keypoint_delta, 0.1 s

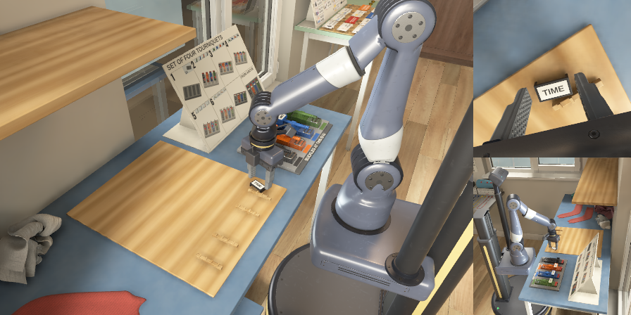R 68 662 729, 0 100 0, 69 0 -73, 53. Base. Camera 698, 0 63 78, 100 0 0

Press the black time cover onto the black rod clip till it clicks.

R500512500 B500500500
